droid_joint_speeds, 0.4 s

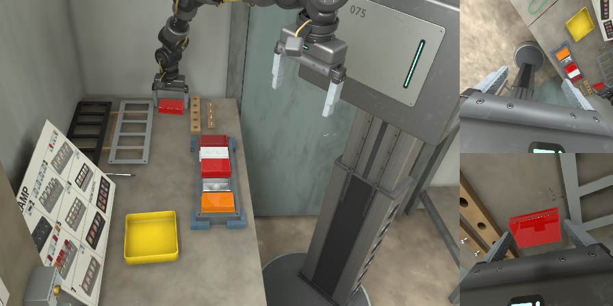R joints 11 76 -109 55 7 22 55, 70 -763 26, -1 1 -100, 67 -74 -1, 106. L joints 138 -4 -97 118 -55 36 -139, 314 -40 541, 0 0 -100, 0 -100 0, 110. Torso joints 943. Base. Camera 890 315 967, -55 -51 -66, -71 70 6

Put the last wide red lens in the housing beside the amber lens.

[-0.01, -0.02, 0.00, -0.03, 0.01, 0.02, 0.01, 0.25, 0.00, 0.00, 0.00, 0.00, 0.00, 0.00, 0.00, 0.00, 0.000, 0.000, 0.000, 0.000]
